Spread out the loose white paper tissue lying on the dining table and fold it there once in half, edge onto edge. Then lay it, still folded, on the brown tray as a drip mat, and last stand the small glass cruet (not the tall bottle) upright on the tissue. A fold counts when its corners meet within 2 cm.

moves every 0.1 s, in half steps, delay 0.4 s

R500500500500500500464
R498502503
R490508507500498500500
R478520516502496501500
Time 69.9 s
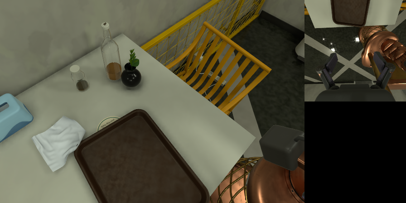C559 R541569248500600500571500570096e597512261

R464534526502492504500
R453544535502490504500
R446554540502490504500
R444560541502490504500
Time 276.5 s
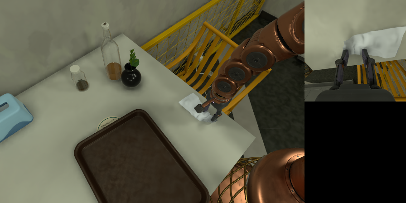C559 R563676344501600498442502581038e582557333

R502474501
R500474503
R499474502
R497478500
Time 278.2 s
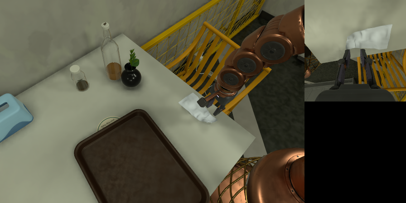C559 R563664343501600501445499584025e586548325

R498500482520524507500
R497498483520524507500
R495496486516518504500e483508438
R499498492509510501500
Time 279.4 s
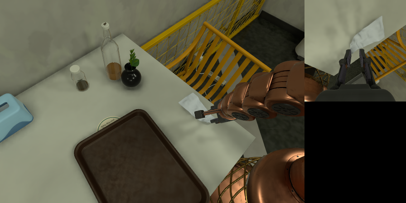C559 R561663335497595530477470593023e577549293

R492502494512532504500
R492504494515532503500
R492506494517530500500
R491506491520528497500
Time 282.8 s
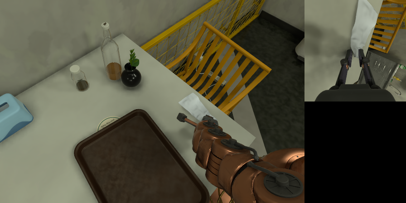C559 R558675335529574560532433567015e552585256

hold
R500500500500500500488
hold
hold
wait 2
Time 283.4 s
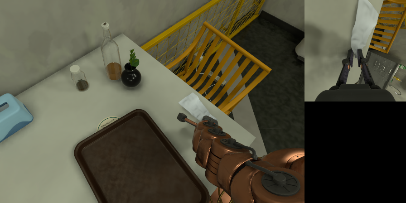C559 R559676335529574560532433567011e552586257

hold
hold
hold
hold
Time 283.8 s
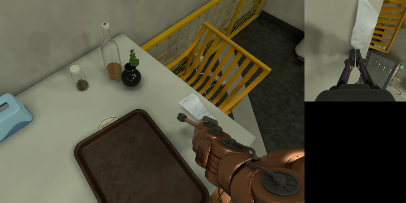C559 R559676335529574560532433567002e552586257

hold
hold
R500494500
R498488499
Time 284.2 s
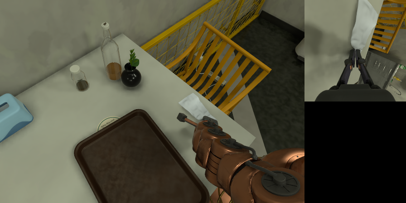C559 R559676335529574560532433567002e552586257

R498480499
R498476496
R498474496
R495474496
R494474498
R494474498
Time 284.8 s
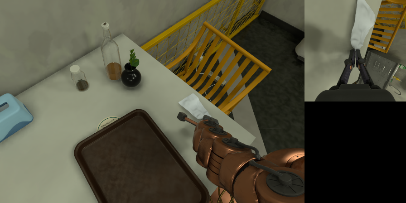C559 R558673335528575560532433567002e553584256

R494480498
R496486499
hold
hold
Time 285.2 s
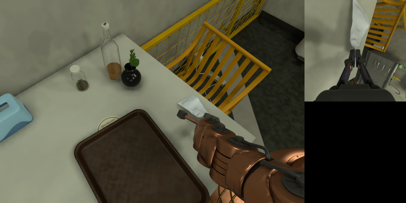C559 R557668334529575560532433567002e555579255

R501500498
hold
hold
hold
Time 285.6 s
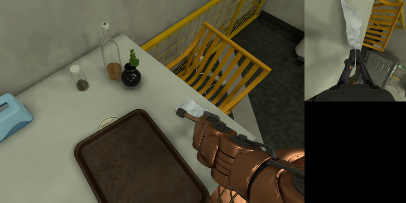C559 R556665334528575560532433567002e556577255

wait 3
R497496500501500498500
R494490498504500498500
R488482496505502496500
R485476494508504496500e496492492
R479474495508504496500e492490497
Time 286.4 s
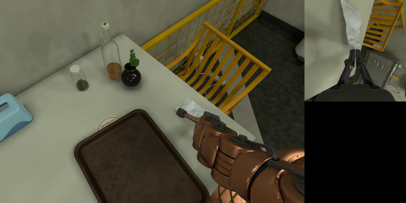C559 R556665333529574560532433567002e556577255

R481476492509504494500e491492496
R480478490508502496500e491492496
R479480488508502496500e492492494
R479482488507502497500e492494494
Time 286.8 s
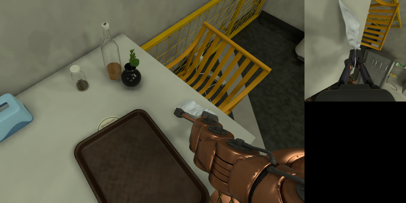C559 R554661333531571563531430564002e556577253

R478484486507502497500e489496495
R476484485505502496500e488492496
R474486484505502496500
R481490489504502498500
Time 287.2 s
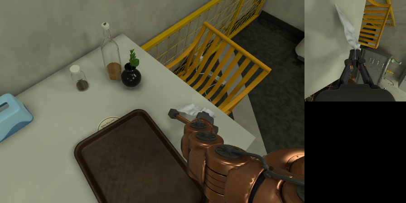C559 R550656330535567566530425559002e555575252

R492494494
R494498498
hold
hold
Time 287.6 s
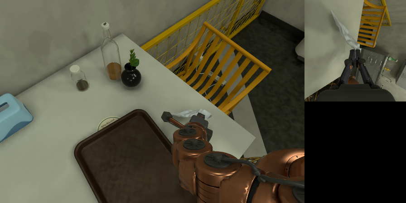C559 R545653327536563568529423556002e552574251

hold
hold
hold
R500496500
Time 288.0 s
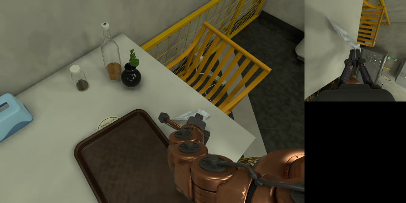C559 R543652326538562569529422555002e552574251

R499490502
R496482502
R493476500
R490468497
R487464498501500498500
R481464499
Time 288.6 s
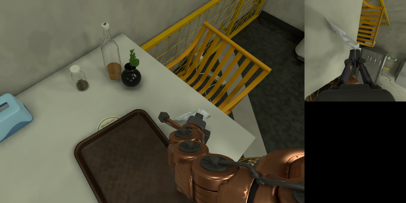C559 R543651326537562569529422555002e552573251

R474468496
R469476492
R467484491
R461490489
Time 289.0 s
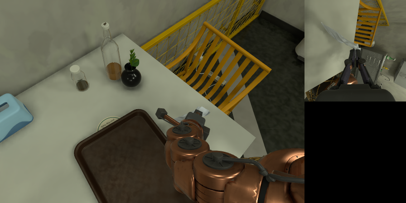C559 R540644325537562569529422555002e553569251

R454492484
R452494485
R448494483
R448496483
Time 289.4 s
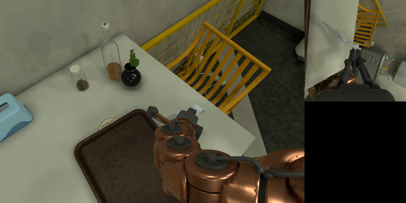C559 R533639323537562569529422555002e551567253

R450500481
R453502483
R456504483
R451506482
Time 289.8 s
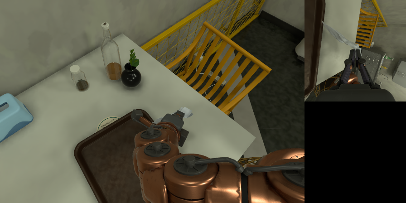C559 R523637319537562569529421555002e546567255

R450504484e461516524
R450504484e459514520
R450506484e458516514
R452506485e457520511
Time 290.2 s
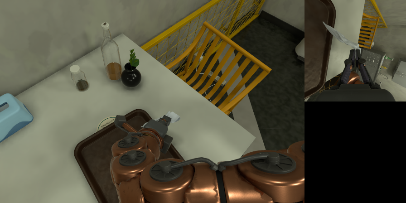C559 R513637315538562569529421555002e540570259

R450504484e461522506
R454504484e463522500
R456504486e463518493
R461510486e465516487
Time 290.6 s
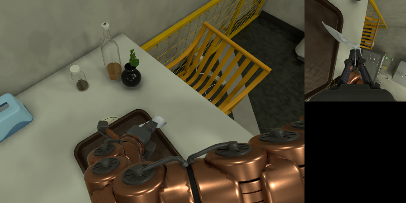C559 R502637311538562569529421555002e532573263

R463518486499498502500e472518485
R468526487498496503500e478522486
R471528489e482522487
R479524492499498502500e484518491
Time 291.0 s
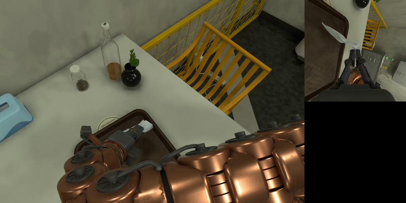C559 R492638308538562569529422555002e523578263

R485522494499498502500e489514492
R491516496499498502500e495510494
R494510495e496506495
R496504499e498502496
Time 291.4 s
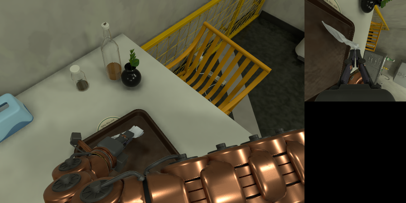C559 R485643305536563568529423556002e517582261

hold
R500500500
hold
hold
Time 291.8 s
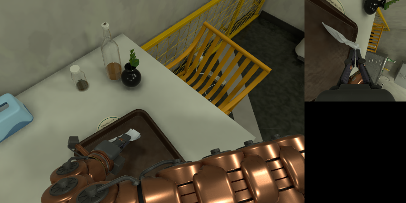C559 R484646304535564568529423557002e515585260

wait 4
R500500500
R500502500
R501508496
R502512494e498502489
R503516492e499504487
R505518489
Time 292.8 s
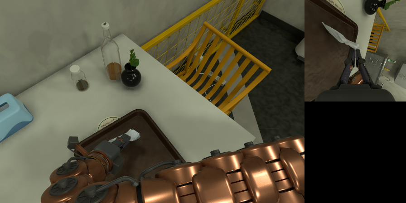C559 R483646304535564568529423557002e515585259

R505516489
R508514486
R508514486
R508514486
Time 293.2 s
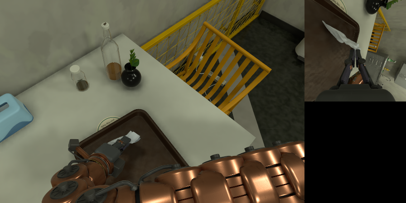C559 R484648303535564568529423557002e515586258

R506514485
R506514485497500500500
R506514485
R508514486496500502500
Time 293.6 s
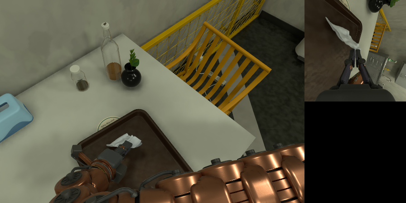C559 R485652300535564568529423557002e515587256

R506514485
R508514486496498502500
R508514486
R508512486496500502500
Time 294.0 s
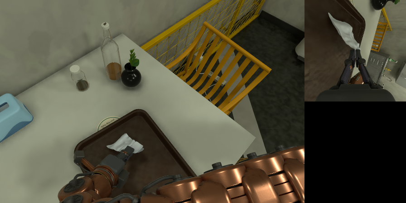C559 R486655297535565568529424558002e516587254

R505512486
R504510491497500500500
R502506494
R502502497499498502500
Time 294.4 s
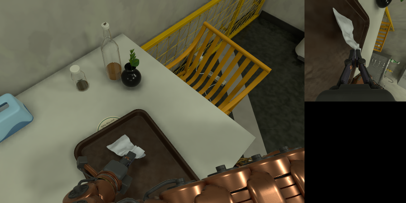C559 R488658294533567567530425560002e517586252

hold
hold
hold
R500500500
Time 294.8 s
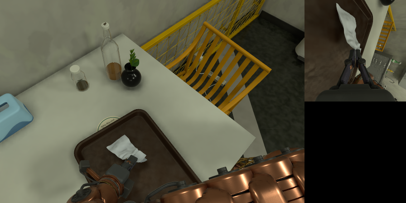C559 R489660292533568565530427561002e517587252

hold
R500502500
R501504498
R502506494
R503510492
R504516491499502502500
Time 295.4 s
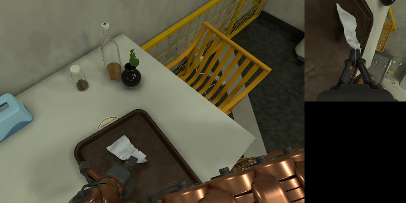C559 R489661291532568565530427561002e518586251

R505516489497502500500
R505516486
R504516488
R504518488499500502500
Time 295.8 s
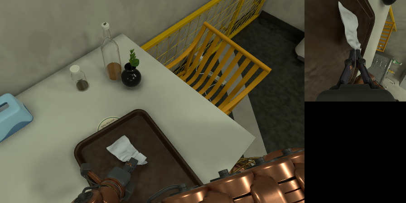C559 R489662290532568565530427561002e518587251

R505518489
R505518489497502500500
R504518488
R503518490
